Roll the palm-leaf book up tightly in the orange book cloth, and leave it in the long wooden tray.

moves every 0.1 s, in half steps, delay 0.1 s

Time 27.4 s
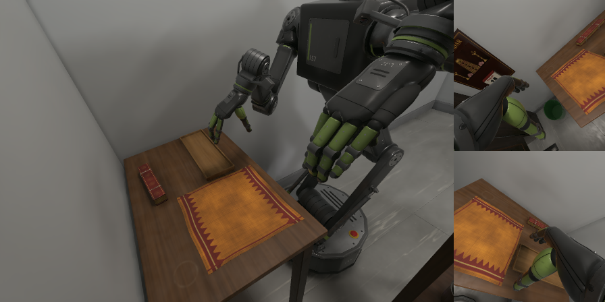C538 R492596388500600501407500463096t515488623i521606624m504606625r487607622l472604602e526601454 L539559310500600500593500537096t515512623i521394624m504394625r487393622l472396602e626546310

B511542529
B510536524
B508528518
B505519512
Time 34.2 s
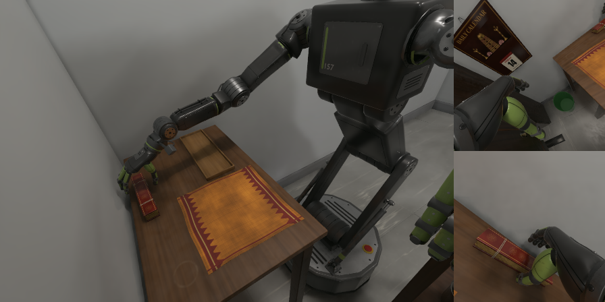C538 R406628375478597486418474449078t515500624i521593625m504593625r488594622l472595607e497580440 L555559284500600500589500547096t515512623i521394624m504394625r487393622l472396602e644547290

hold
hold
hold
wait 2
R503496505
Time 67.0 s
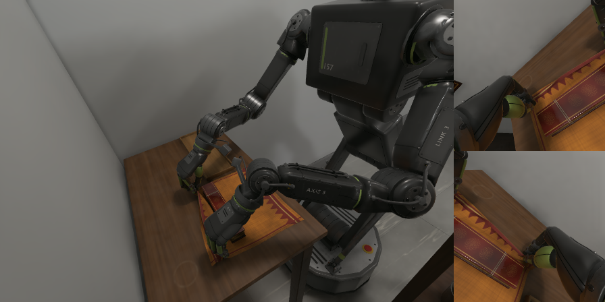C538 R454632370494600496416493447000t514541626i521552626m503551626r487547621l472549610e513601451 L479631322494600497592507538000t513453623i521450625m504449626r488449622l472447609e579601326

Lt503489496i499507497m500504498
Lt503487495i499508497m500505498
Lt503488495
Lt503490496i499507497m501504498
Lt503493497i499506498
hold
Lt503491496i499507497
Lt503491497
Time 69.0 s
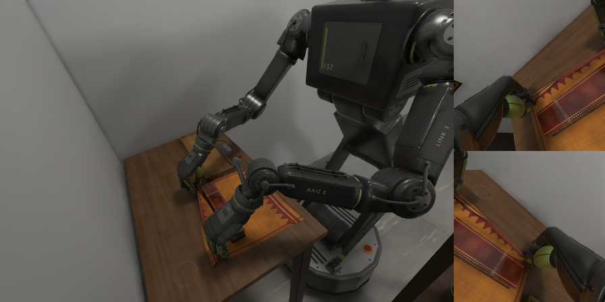C538 R454632370494600496416493447000t514541626i521552626m503551626r487547621l472549610e513601451 L479631322494600497592507538000t513451623i521451625m503449625r488449622l472447609e579601326

Lt503491497i499506498
Lt503495498i500505498m501503498
Lt503496498
Li499504498m501503498
Lt503491496i498507497m501505498
Lt503486494i498509496m501506497
Lt504485494
Lt504486494m500506497
Lt504488495
Lt504489496i500508497
Lt504490496m501505498
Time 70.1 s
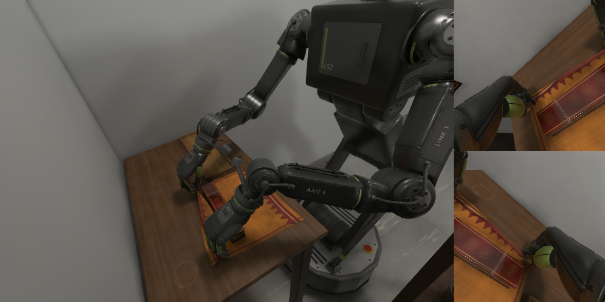C538 R454632370494600496416493447000t514541626i521552626m503551626r487547621l472549610e513601451 L479631322494600497592507538000t513451622i521450625m504449626r488449622l472447609e579601326

Li499507497
Lt503493497i499506498m501504498
hold
hold
Lt502494498i499505498
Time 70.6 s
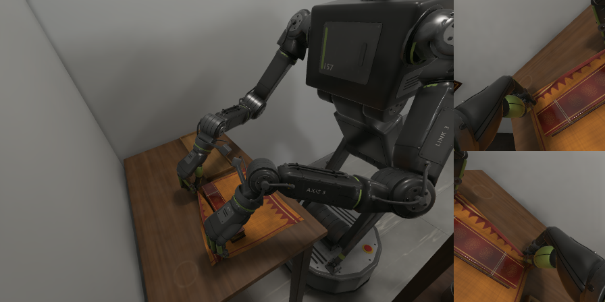C538 R454632370494600496416493447000t514541626i521552626m503551626r487547621l472549610e513601451 L479631322494600497592507538000t514452623i522451625m504449626r488449622l472447609e579601326

Lm500504498
hold
Lt503493497
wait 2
Lt503492497i499506498
Lm501505498
hold
Lt502500500i499502499m500502499
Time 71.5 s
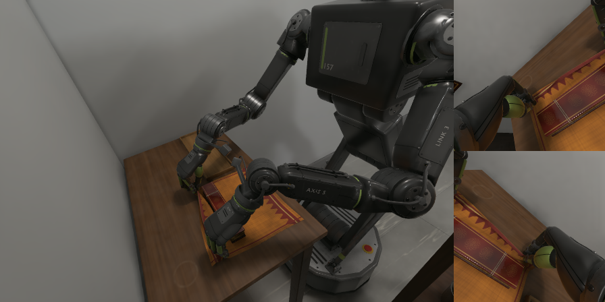C538 R454632370494600496416493447000t514541626i521552626m503551626r487547621l472549610e513601451 L479631322494600497592507538000t513452623i522451625m504449626r488449622l472447609e579601326

L500496500t502501501i499500500
L496490499502502500500t502505501i500497500m500498499r500497500l500497500
L490486500502504498500t502510501i500493501m500493500r500493500l500494500
L481488502503506496500t502513501i500490500m500491500r500492499l500493500
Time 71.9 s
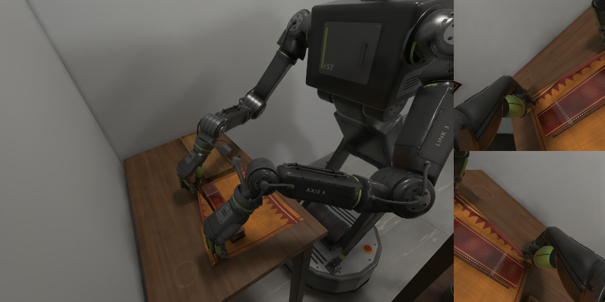C538 R454632370494600496416493447000t514541626i521552626m503551626r487547621l472549610e513601451 L478630322494600498593506537000t513454623i521450625m504448626r488448622l472446609e579601326

L478490508503506495500i500489501m500493500r500493500l500494500
L479492512505508495500i500490500l500495500
L482494517507510495500i500496499
L484494519507510497500t500501500r500499500
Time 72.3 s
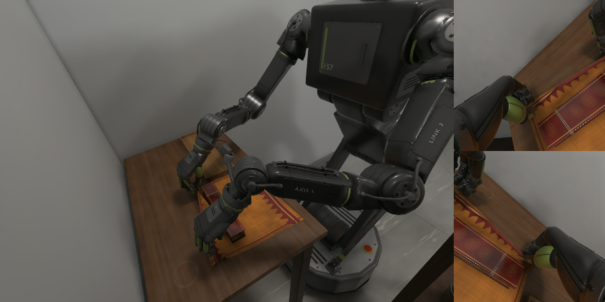C538 R454632370494600496416493447000t514541626i521552626m503551626r487547621l472549610e513601451 L473629324498600502595501531011t515466624i521439626m504440626r488440622l472438609e573597326

L486498520506508499500
L487504516504508499500
L491508513502506498500
L495506507
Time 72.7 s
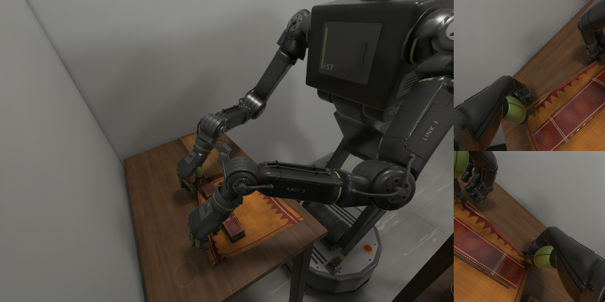C538 R454632370494600496416493447000t514541626i521552626m503551626r487547621l472549610e513601451 L470629328500600505597498525012t515467624i521440625m504440626r488439622l472437609e569595327

L497502504502502500500
hold
hold
L502500502498500502500t500503500i500497500m500497500r500498500l500497500
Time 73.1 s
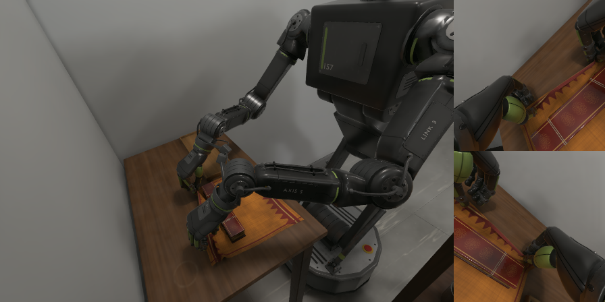C538 R454632370494600496416493447000t514541626i521552626m503551626r487547621l472549610e513601451 L469630329500600507597498524012t515467624i521440625m504440626r487439622l472437609e568595328

L500504502t500505500i500495500m500495500r500495500l500495500
L500508502
L500512500
L500514502
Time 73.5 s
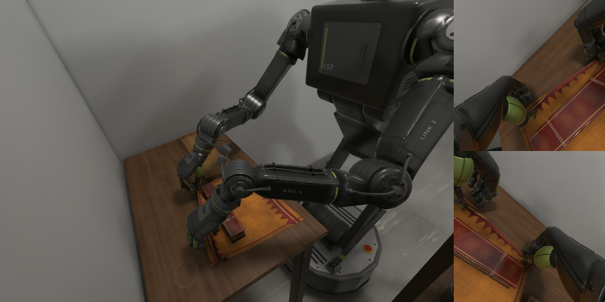C538 R454632370494600496416493447000t514541626i521552626m503551626r487547621l472549610e513601451 L469632329500600506597499524021t515471624i521435625m504435625r487435622l472433609e568595328

L500514502
L502512502498498502500
L502510500
L502506500500500500500
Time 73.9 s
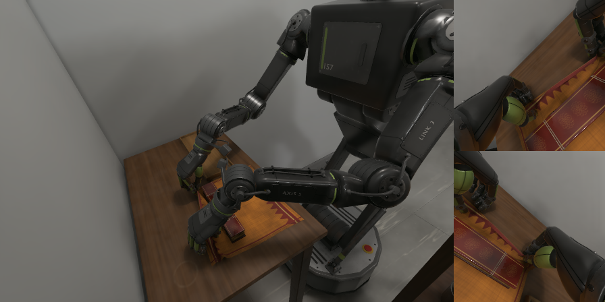C538 R454632370494600496416493447000t514541626i521552626m503551626r487547621l472549610e513601451 L469635329499600505597499525021t515471624i521435625m504435626r487434622l472432609e568596329

hold
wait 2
L502498500
L502502500
L502504500
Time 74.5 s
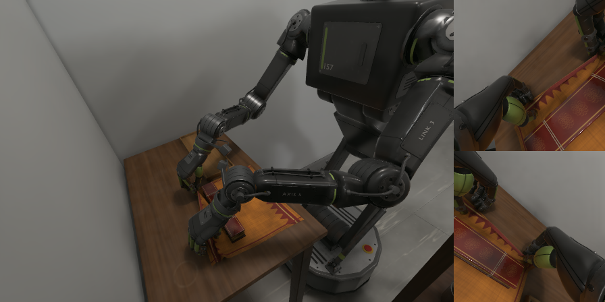C538 R454632370494600496416493447000t514541626i521552626m503551626r487547621l472549610e513601451 L468637329500600505597499524021t515471624i521435625m504435626r487434622l472432609e568596330

L502504502
L502504502
L504504501
L504504501
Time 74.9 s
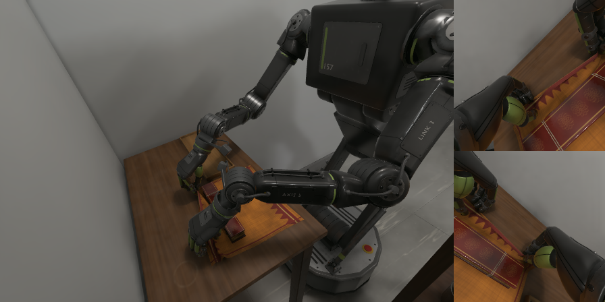C538 R454632370494600496416493447000t514541626i521552626m503551626r487547621l472549610e513601451 L468637329499600505597499524021t515471624i521435625m504435625r487434622l472432609e568596330

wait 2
L504504501500500500500t500495500i500504500m500504500r500505500l500505500
L505504503498500502500
Lt500495500r500505500l500505500
Lt500495500i500504500m500504500r500505500l500505500
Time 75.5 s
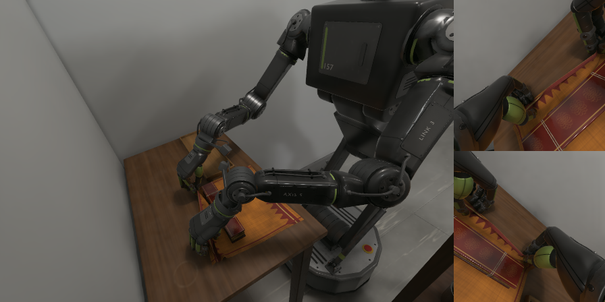C538 R454632370494600496416493447000t514541626i521552626m503551626r487547621l472549610e513601451 L469637329498600504597501524015t514468624i521438625m504439625r487438622l472437609e569597330

L504504501t501495500m500504500r500505500l500505500
Li500504501r500505500l501505500
Lt501494500i500504501m500504501r500506500l501506500
L504504501t501494500i500505500m500504501r500505500l500505500
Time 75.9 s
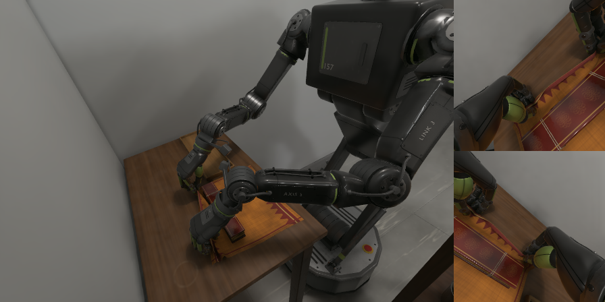C538 R454632370494600496416493447000t514541626i521552626m503551626r487547621l472549610e513601451 L469637329499600504597500524008t515465625i521442626m504443625r487444622l472442609e569597330

Lt500494499i500507499m500505500r500506500l500505500
L506502501t500493500i500507499m500505500r500506500l500505500
Lt500493499i500506499m500505500l500505500
Lt500493499i500506499m500505500
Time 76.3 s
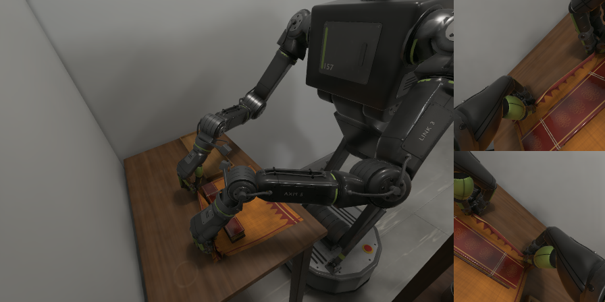C538 R454632370494600496416493447000t514541626i521552626m503551626r487547621l472549610e513601451 L469637330498600504597501524000t515461625i522447626m504448625r487451622l472449609e569597330

L504504499t501495498i499503499m500501499
Lt501490497i499506498m500502499
Lt501485495i499508497m501503498
Lt502484495
hold
Lt502482493i498510496m500504498
L504502499t502481493
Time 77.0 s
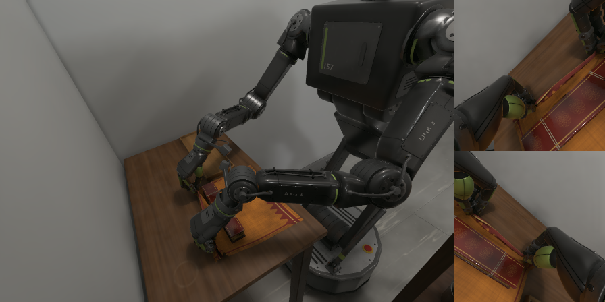C538 R454632370494600496416493447000t514541626i521552626m503551626r487547621l472549610e513601451 L469637330498600504597501524000t515460625i522448626m504450625r487453622l472451609e569597330

L504498499
L506494499
L508488502500500502500
L508484502
L510482502499500504500
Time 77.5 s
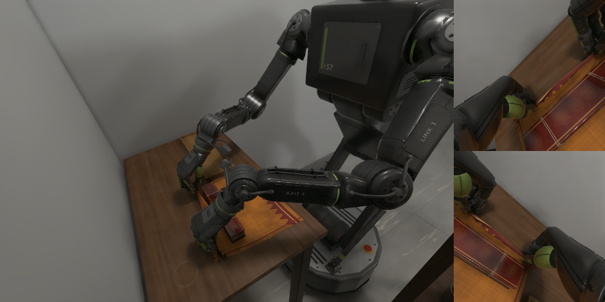C538 R454632370494600496416493447000t514541626i521552626m503551626r487547621l472549610e513601451 L470636330498600504597501524000t514460625i521448626m504450625r487453622l472451609e570598330

L511480504499500504500e511500488
L513482505499500504500
L513482505497500504500
L513486507499500504500
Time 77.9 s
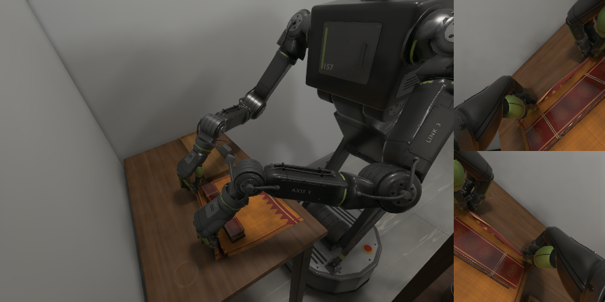C538 R454632370494600496416493447000t514541626i521552626m503551626r487547621l472549610e513601451 L472632330495600503597504524000t514460625i521448626m504450625r487453622l472451609e573598327

L513488507499500504500
L511492504499500504500
L507494504
L506496501
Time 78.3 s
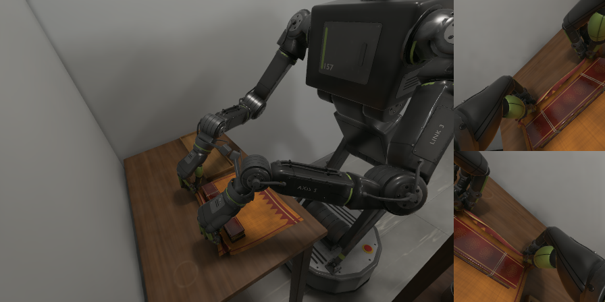C538 R454632370494600496416493447000t514541626i521552626m503551626r487547621l472549610e513601451 L474630331492600502597507524000t514460625i521448626m504450625r487453622l472451609e576600327

hold
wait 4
R504496503 L504496503
R505496503 L505494505
R507492504 L509492506500500502500
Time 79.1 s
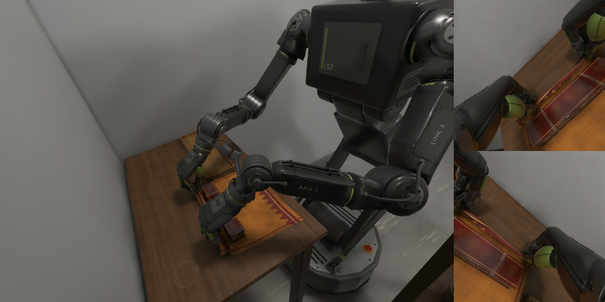C538 R454631370494600496416493447000t514541626i521552626m503551626r487547621l472549610e513601452 L475630331492600502597507524000t514460625i521448626m504450625r487453622l472451609e576600327

R511488504500500502500 L511488506
R515486507497500504500 L515484507497500504500
R518486510497500505500 L517482507497500505500
R516484509496500509500 L516486509495500507500
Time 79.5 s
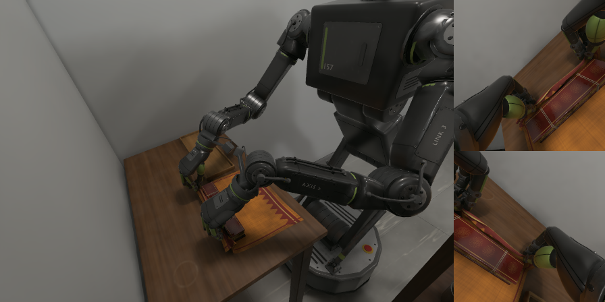C538 R456630371492600496416491447000t514541626i521552626m503551626r487547621l472549610e514602453 L477628333490600501597509524000t514460625i521448626m504450625r487453622l472451609e578601327

R517484507494500511500 L517486507494500511500
R515484507494500511500 L516486509494500511500
R515486507494500511500 L518486510494500511500
R516486509494500511500 L518486510494500511500
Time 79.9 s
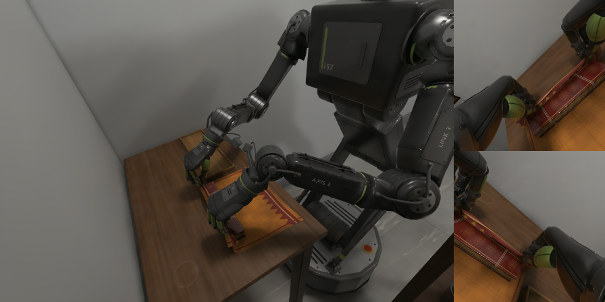C538 R459627373485598492417483448000t514541626i521552626m503551626r487547621l472549610e517605457 L480625334483599497596517524000t514460625i521448626m504450625r487453622l472451609e583604326

R518488512496500511500 L518490510494500511500
R518490512496500511500 L520492510494500511500
R518492510494500511500 L520492510496500511500e527508497
R519494508494500509500 L518492510496500509500
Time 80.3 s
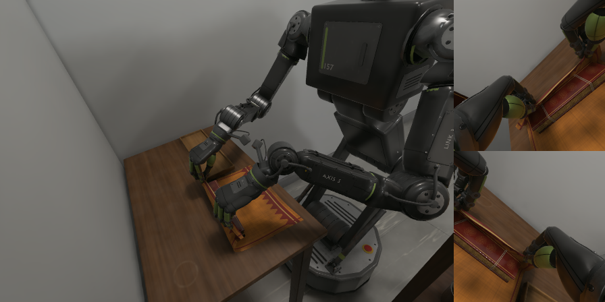C538 R462624375476596488418473449000t514541626i521552626m503551626r487547621l472549610e521607462 L484623336475596492594526523000t514460625i521448626m504450625r487453622l472451609e589606327

R515494507496500507500 L515494509496500507500
R509496506497500505500 L511496508497500505500
R505498503 L505498503497500504500
hold
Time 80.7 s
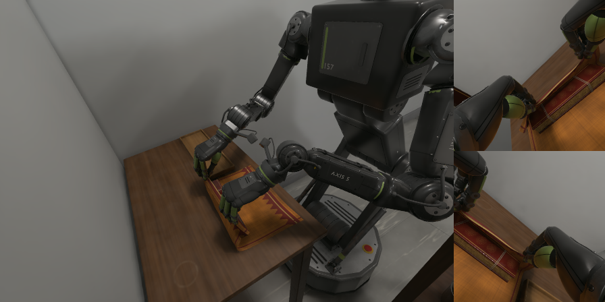C538 R465623376471594484420467450000t514541626i521552626m503551626r487547621l472549610e524609465 L486622338469594490592533522000t514459625i521448626m504450625r487453622l472451609e594608327

L502498500
hold
hold
R502498502500500502500 L504498503
R504498503 L504500503500500502500
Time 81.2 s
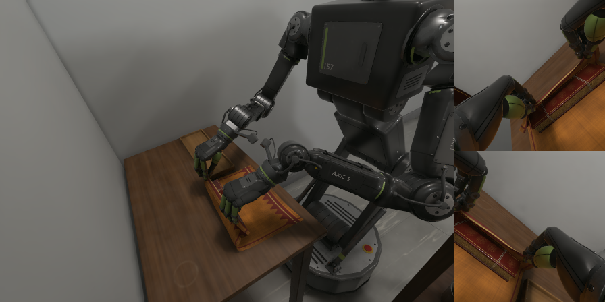C538 R465623376471594484420466450000t514541626i521552626m503551626r487547621l472549610e524609465 L487622338468594489592533522000t514459625i521448626m504450625r487453622l472451609e594608327

R507500504497500504500 L505502503497500504500
R509500506497500505500 L509502504497500505500
R511502506496500507500 L513504507497500505500
R513504505496500507500 L513508509497500505500
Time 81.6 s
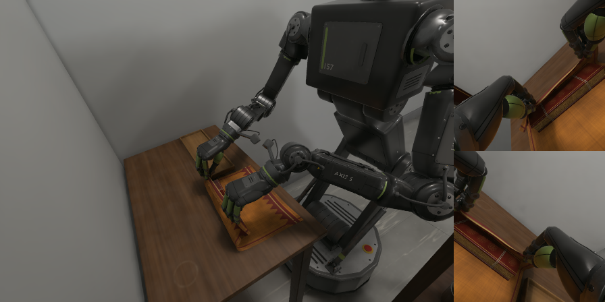C538 R466624377467593482421463450000t514541626i521552626m503551626r487547621l472549610e526610467 L488623338466593488591536521000t514459625i521448626m504450625r487453622l472451609e596609328

R513506507496500507500 L513508509496500507500
R511506506496500507500 L513508507496500507500
R511504506497500505500 L513506507496500507500
R511506506497500505500 L513506507496500507500
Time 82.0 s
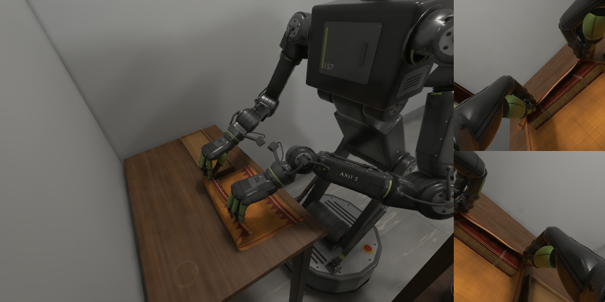C538 R469625378463591480424458451000t514541626i521552626m503551626r487547621l472549610e530611470 L490625340461591485589542520000t514459625i521448626m504449625r487453622l472451609e601611330

R511506506496500507500 L513508507496500507500
R513506507496500507500 L519512506497500505500
R517500505496500507500 L526508505497500505500
R511486496502500500500 L511490498502500500500 B500500500
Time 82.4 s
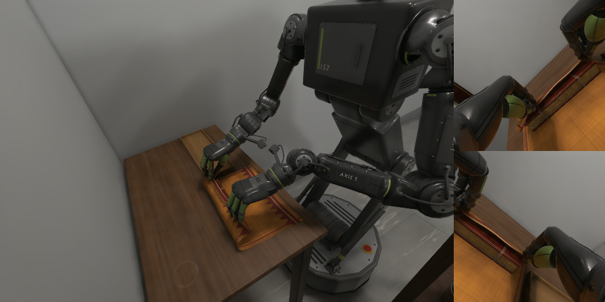C538 R469628380459588478425453453000t514541626i521552626m503551626r487547621l472549610e534612473 L489626341457589483587546519000t514459625i521448626m504449625r487453622l472451609e605612331

R505486493
L507498495500500500500
R502498498500500500500
L509504496
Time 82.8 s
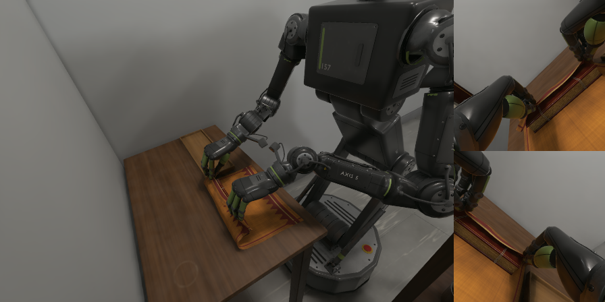C538 R469627379459589479425454452000t514541626i521552626m503551626r487547621l472549610e533613472 L489625342456589484587546519000t514459625i521448626m504449625r487453622l472451609e604612331

L500494500500500500500
L493492503
L489490506
L487494506
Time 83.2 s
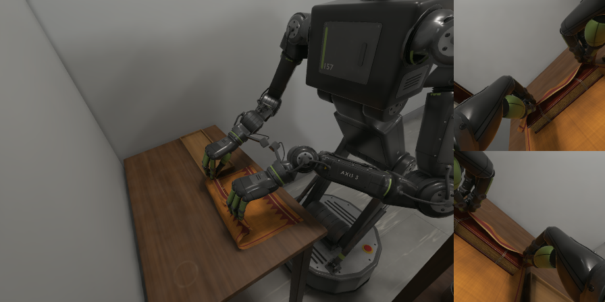C538 R471626378459589478425454452000t514541626i521552626m503551626r487547621l472549610e533612472 L489624341456589484587546519000t514459625i521448626m504449625r487453622l472451609e602612332

hold
hold
hold
hold
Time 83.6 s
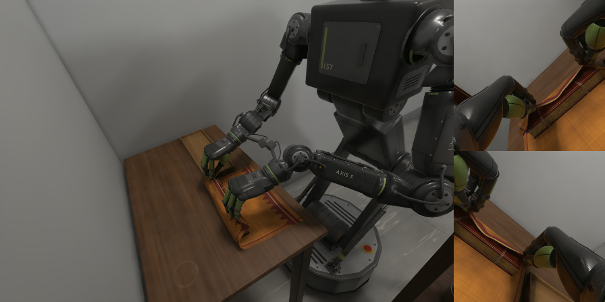C538 R469626379459589478425454452000t514541626i521552626m503551626r487547621l472549610e533612472 L487623342457589484587546519000t514459625i521448626m504449625r487453622l472451609e600612332

L502498500
hold
hold
hold
R502498500
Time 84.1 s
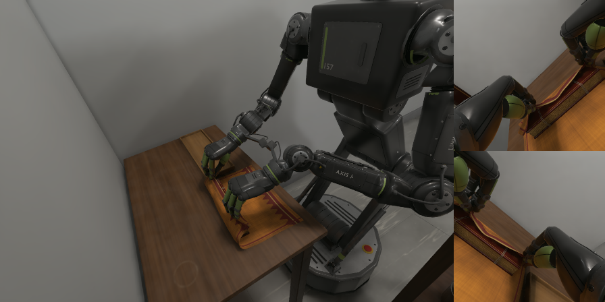C538 R469626379459589478425454452000t514541626i521552626m503551626r487547621l472549610e533612472 L487623342457589484587546519000t514459625i521448626m504449625r487453622l472451609e600612332

hold
L504498501500500498500
R502500500500500498500 L505500497503500495500
R504500501 L505500495504500491500
R504500501503500496500 L507500493505500487500
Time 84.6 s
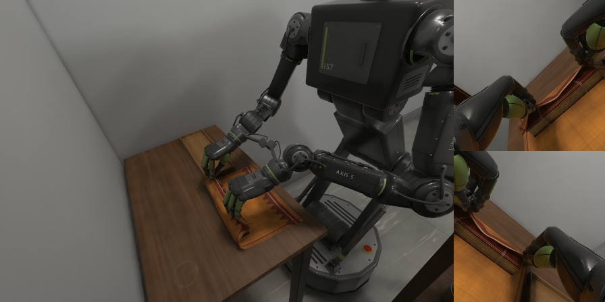C538 R470627379460589479425455452000t514541626i521552626m503551626r487547621l472549610e533612472 L488624342459590485588543519000t514459625i521448626m504449625r487453622l472451609e599612332

R504500503503500496500 L507500495507500487500
R504500503503500496500 L507504497507500485500
R504500503501500496500 L509504498507500485500
R504500501501500496500 L509504498507500485500
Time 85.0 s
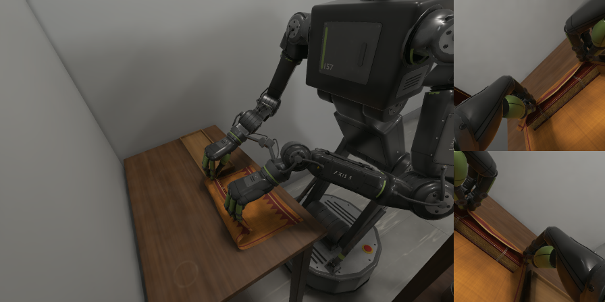C538 R470627379463591480424458451000t514541626i521552626m503551626r487547621l472549610e532612471 L489625341469595490592532521000t514459625i521448626m504450625r487453622l472451609e597610329

R504500501503500496500 L508506500507500485500
R504500501503500496500 L508504502507500487500
R504500501503500496500 L510504502506500489500
L508504500505500493500
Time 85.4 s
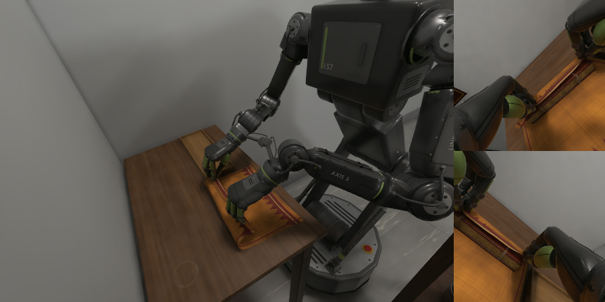C538 R471628379465592482422461451000t514541626i521552626m503551626r487547621l472549610e532612471 L491626341479598495595521523000t514459625i521448626m504449625r487453622l472451609e594609328

R502498502500500498500 L504502499503498496500
hold
R502498502
hold
hold
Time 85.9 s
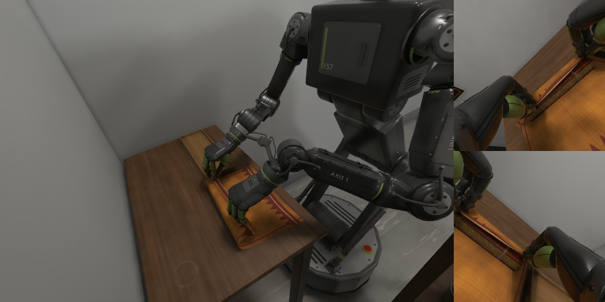C538 R471628379467593482422462450000t514541626i521552626m503551626r487547621l472549610e531612471 L492627341482598497595518524000t514459625i521448626m504449625r487453622l472451609e594608328

R502498500500500498500t503522492i499490496m501495497r500502501l500501500 L504498503500500498500t502485495i499508497m500503499r500499500l500498500
R504500503503500495500t502509496i500499498m501503498r499509501l499506500 L504498503501500494500t502495498i499500499m500496500r500492500l499492501
R505500503506500489500t502494499i500508500m501512500r500513501l499512500 L504500503502502490500t501507499i500488501m500489500r500487501l499485501
R505502503509500485500t501488499i500511500m500512500r500515500l500514500 L505500503504502489500t501512499i500487500m500488499r500485500l500484500
R507500504509500484500t501485499i500514499m500512500 L509502506504500489500t501514500i500487500m500489500l501491499
